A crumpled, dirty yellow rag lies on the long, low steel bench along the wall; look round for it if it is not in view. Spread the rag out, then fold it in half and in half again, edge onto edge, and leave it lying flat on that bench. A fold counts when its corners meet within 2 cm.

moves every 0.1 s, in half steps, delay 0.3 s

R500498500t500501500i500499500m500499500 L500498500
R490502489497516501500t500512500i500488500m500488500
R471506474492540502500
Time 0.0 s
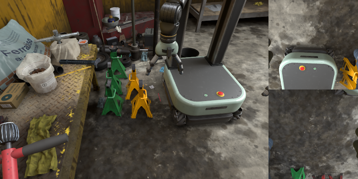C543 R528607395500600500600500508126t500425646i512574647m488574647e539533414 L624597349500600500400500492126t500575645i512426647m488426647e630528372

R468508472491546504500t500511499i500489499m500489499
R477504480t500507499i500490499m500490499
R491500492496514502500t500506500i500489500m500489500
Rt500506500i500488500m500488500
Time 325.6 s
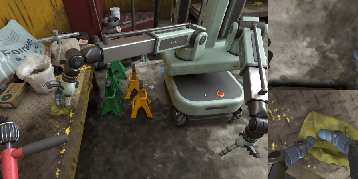C543 R411633371456588480439488579019t500495644i512516646m488546647e459583397 L624707349500600500400500492126t500575645i512426647m488426647e630638372

hold
R501500510503488499500
R504504521503474499500
R506506529505466499500
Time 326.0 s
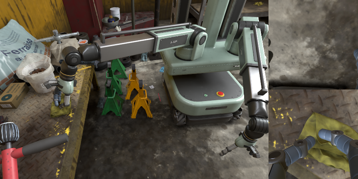C543 R411632371459588477435489575019t500495644i512516646m488546647e457582398 L624707349500600500400500492126t500575645i512426647m488426647e630638372

R505508531505464499500
R505510524505474499500
R502512517
R501512510
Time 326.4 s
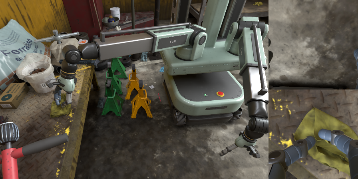C543 R411633374463589474425488565019t500495644i512516646m488546647e455582402 L624707349500600500400500492126t500575645i512426647m488426647e630638372

R499512506
R500508504
hold
hold
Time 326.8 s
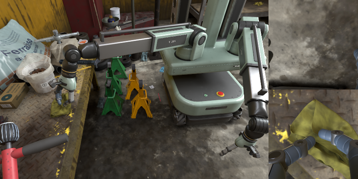C543 R411635377466590473420487558019t500495644i512516646m488546647e454583406 L624707349500600500400500492126t500575645i512426647m488426647e630638372

hold
R500500500503510502500
R501500498508520507500
R502502497511526509500
R502500497513528510500
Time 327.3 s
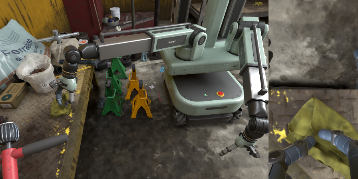C543 R411636377466590473420487558019t500495644i512516646m488546647e454585406 L624707349500600500400500492126t500575645i512426647m488426647e630638372

R501500498513530510500
R499500497513528510500
R497500498509524508500
R493500496504518505500
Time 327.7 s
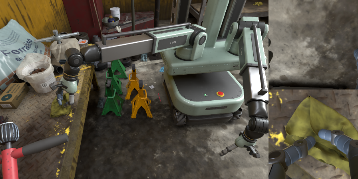C543 R411637377460590482428481567019t500495644i512516646m488546647e457585401 L624707349500600500400500492126t500575645i512426647m488426647e630638372

R490498497502514504500
R490498497501512503500
R490498497501512503500
R490498497499512502500
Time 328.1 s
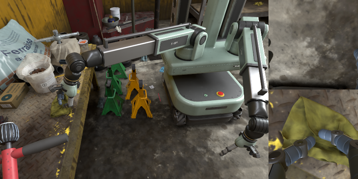C543 R410638377454588493439474575019t500495644i512516646m488546647e459586395 L624707349500600500400500492126t500575645i512426647m488426647e630638372

R493500496491514499500
R497500498481516496500
R497502501475516495500
R499502502474516494500
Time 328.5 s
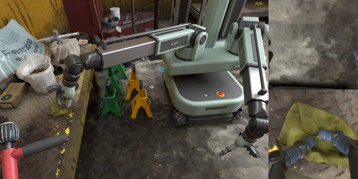C543 R409638377452588497445473579019t500495644i512516646m488546647e458587393 L624707349500600500400500492126t500575645i512426647m488426647e630638372

R499500502480512495500
hold
hold
hold
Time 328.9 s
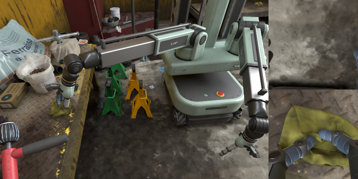C543 R408639377454588491452484587019t500495644i512516646m488546647e457587396 L624707349500600500400500492126t500575645i512426647m488426647e630638372

hold
R502494501496498500500
R503494502492494498500
R504494505493488496500
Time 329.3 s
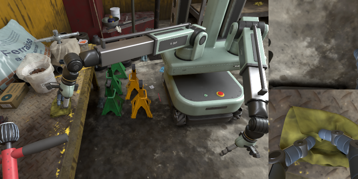C543 R408639377455588488455489589019t500495644i512516646m488546647e456587397 L624707349500600500400500492126t500575645i512426647m488426647e630638372

R505496503496484495500
R505496503503486495500
R504498500506492497500
R503498499508496498500
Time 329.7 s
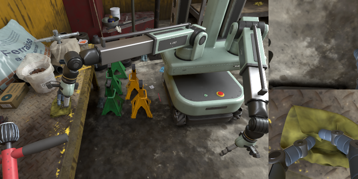C543 R408638377457589483451493587019t500495644i512516646m488546647e456587400 L624707349500600500400500492126t500575645i512426647m488426647e630638372

hold
hold
R500498500500500500500
hold
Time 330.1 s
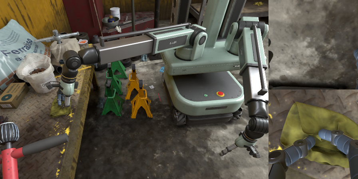C543 R409638377460590484447491584019t500495644i512516646m488546647e455586400 L624707349500600500400500492126t500575645i512426647m488426647e630638372

hold
R502496501498496499500
R503496502498492496500
R502496501501494494500
R502498501507496492500
hold
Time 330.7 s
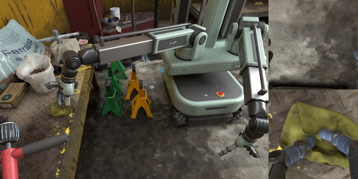C543 R409638377460590483446492583019t500495644i512516646m488546647e455586400 L624707349500600500400500492126t500575645i512426647m488426647e630638372

R501498498
hold
hold
hold
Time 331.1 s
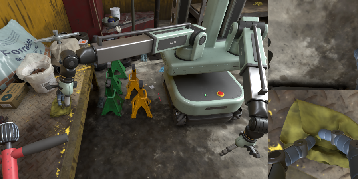C543 R409638377464592484443491582019t500495644i512516646m488546647e453585400 L624707349500600500400500492126t500575645i512426647m488426647e630638372

Ri500493501
hold
hold
hold
hold
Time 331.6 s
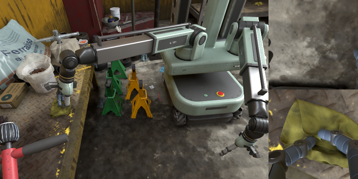C543 R409639377464592485443491582018t500495644i512514647m488546647e453585399 L624707349500600500400500492126t500575645i512426647m488426647e630638372

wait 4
R501494503489500498500
R500490504479500497500
R499488506474500497500
R500488504478502499500
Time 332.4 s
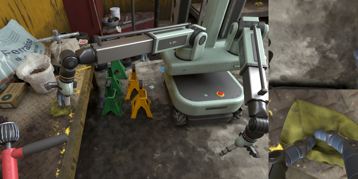C543 R409639377464592484443492582016t500495644i512509647m488546647e453585399 L624707349500600500400500492126t500575645i512426647m488426647e630638372

R501492503484502500500
R502494501
hold
hold
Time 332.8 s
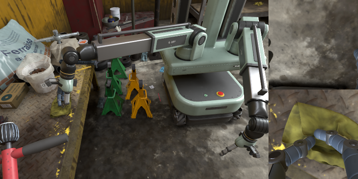C543 R409637377465590473444503583016t500495644i512509647m488546647e452585405 L624707349500600500400500492126t500575645i512426647m488426647e630638372

hold
Rt500486501
hold
Rt500486501
Rt500489501
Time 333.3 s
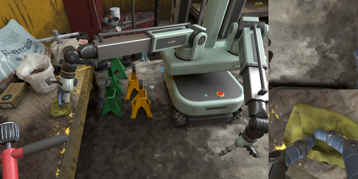C543 R409637377465589471444505583016t500495644i512509647m488546647e452585407 L624707349500600500400500492126t500575645i512426647m488426647e630638372

hold
hold
Rt500498500
hold
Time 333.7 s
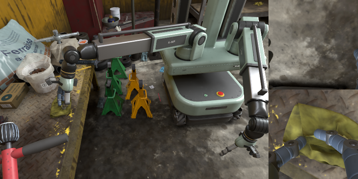C543 R409637377465589471444505583031t500479645i512509647m488546647e452585407 L624707349500600500400500492126t500575645i512426647m488426647e630638372

hold
R497496498500510500500
R493496496498522499500
R490498494503530499500
R490500494507530500500
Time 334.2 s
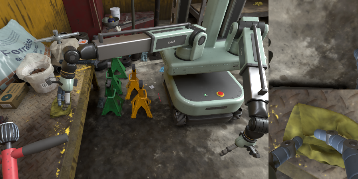C543 R409637377465589471444505583036t500475646i512509647m488546647e452585407 L624707349500600500400500492126t500575645i512426647m488426647e630638372

R492504493516522500500
R497506494522510499500
R502504497520496498500
R505502499513486498500
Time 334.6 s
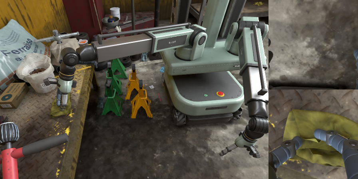C543 R407637377462590478458504591036t500474646i512509647m488546647e452585403 L624707349500600500400500492126t500575645i512426647m488426647e630638372

R506498501
R503498502503492499500
hold
hold
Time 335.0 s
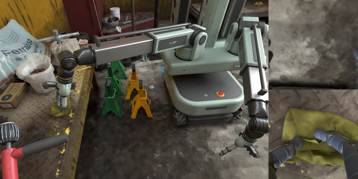C543 R407638376463592487456495590036t500474646i512509647m488546647e451585397 L624707349500600500400500492126t500575645i512426647m488426647e630638372

hold
hold
R504496500497496498500
R503494502495490497500
R503494502
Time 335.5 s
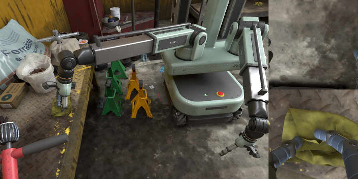C543 R408638377463592487454495589036t500474646i512509647m488546647e451585398 L624707349500600500400500492126t500575645i512426647m488426647e630638372

hold
hold
hold
Rt500508500i500492495
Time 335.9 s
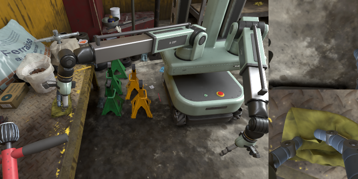C543 R408638377465592483450497587036t500475646i512509647m488546647e451584399 L624707349500600500400500492126t500575645i512426647m488426647e630638372

hold
hold
Ri500497498
hold
hold
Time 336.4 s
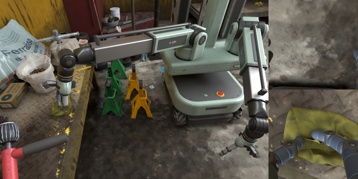C543 R408638377465592483450497587028t500480646i512504644m488546647e451584400 L624707349500600500400500492126t500575645i512426647m488426647e630638372

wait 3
R503496499509498505500
R504494498517496507500
R507494492515496506500
R509496489
R508498491497500498500
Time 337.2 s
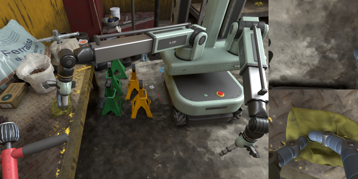C543 R408638377465592484450496587024t500482646i512501642m488546647e451584399 L624707349500600500400500492126t500575645i512426647m488426647e630638372

R503500495489500496500
R500500500487500495500
hold
hold
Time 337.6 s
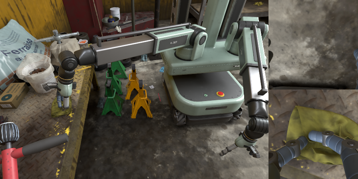C543 R409638375463592488449490585024t500482646i512501642m488546647e453584396 L624707349500600500400500492126t500575645i512426647m488426647e630638372

hold
hold
Rt500508500i500508505
hold
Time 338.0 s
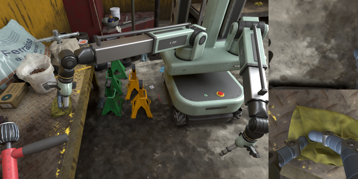C543 R409638375465592483449496586024t500482646i512501642m488546647e452584398 L624707349500600500400500492126t500575645i512426647m488426647e630638372

Rt500507500
hold
hold
Ri500501500
hold
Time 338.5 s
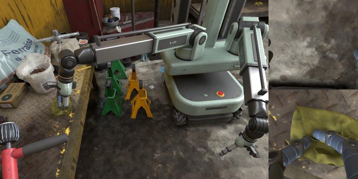C543 R409638375465592483449496586020t500489646i512508646m488546647e452584398 L624707349500600500400500492126t500575645i512426647m488426647e630638372

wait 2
R503500499502500504500
R503500499505502507500
R499500497502508508500
R495498497500516507500
R492498498497524505500
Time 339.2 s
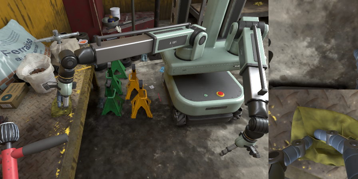C543 R409638375464592484449495586020t500491646i512510647m488546647e452585398 L624707349500600500400500492126t500575645i512426647m488426647e630638372

R490496497497526505500
R494496499498520503500
hold
hold
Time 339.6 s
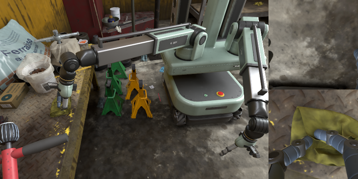C543 R408638375460591488457493590020t500491646i512510647m488546647e454586396 L624707349500600500400500492126t500575645i512426647m488426647e630638372

R501498498
hold
hold
hold
Rt500511494i500490494
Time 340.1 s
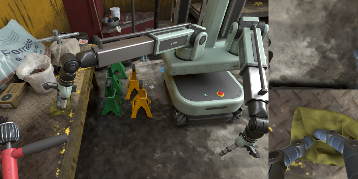C543 R407638375458590490463493593020t500491646i512510647m488546647e454586395 L624707349500600500400500492126t500575645i512426647m488426647e630638372

Rt500515491i500488494
Ri500489494
Ri500490494
Rt500508495i500490493
hold
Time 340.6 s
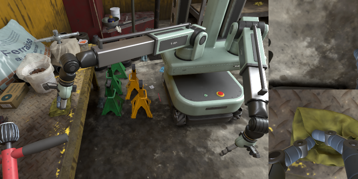C543 R407638375458590490463493593012t500496643i512506644m488546647e454586394 L624707349500600500400500492126t500575645i512426647m488426647e630638372

Ri500489493
Ri500488493
hold
Ri500488493
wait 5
R501494503492500498500
R501492503487500495500
R501492503487500495500
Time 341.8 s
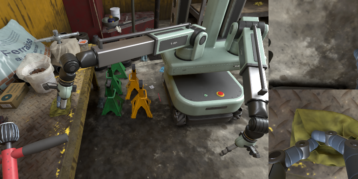C543 R407638375458590490463493593009t500500640i512505642m488546647e454586394 L624707349500600500400500492126t500575645i512426647m488426647e630638372

R500494500492500498500
hold
hold
hold
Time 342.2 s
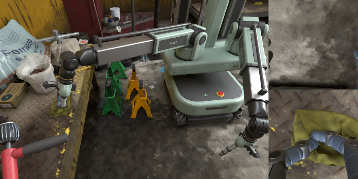C543 R408638375460590485463500593009t500500640i512505642m488546647e453585397 L624707349500600500400500492126t500575645i512426647m488426647e630638372

Rm500512500
Ri500488492m500508501
Rm500507501
Rm500505501
Rm500506501
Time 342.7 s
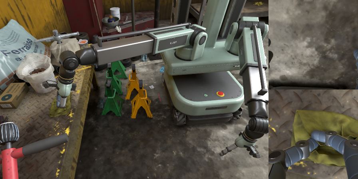C543 R407637375460590484463500593011t500500640i512505642m488551647e453585398 L624707349500600500400500492126t500575645i512426647m488426647e630638372

Rm500506501
Rm500506500
Rm500507500
Rm500507499
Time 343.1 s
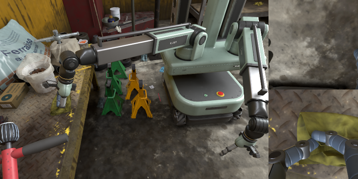C543 R407637375460590484463500593015t500500639i512506642m488559648e453585398 L624707349500600500400500492126t500575645i512426647m488426647e630638372

Rm500507499
Rm500507499
Rm500506499
Rm500504499
